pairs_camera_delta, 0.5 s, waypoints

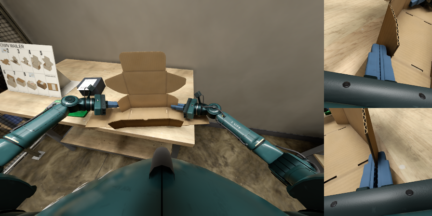R 66 -11 616, -89 -13 45, 40 -69 60, 3. L -228 -18 592, 85 0 52, 39 67 -64, 0. Base. Head 0 47. Camera 470, 0 -68 -73

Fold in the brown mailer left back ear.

R: position x=-1 y=+4 z=+6 rotation rx=+0.6 ry=+0.8 rz=+0.2 grip=-3 | L: position x=+53 y=+18 z=-18 rotation rx=+0.5 ry=+4.9 rz=+2.7 grip=+5 | base forward=+0 left=+0 turn_left=+0.0 | head pan=+0.0 tilt=-0.2
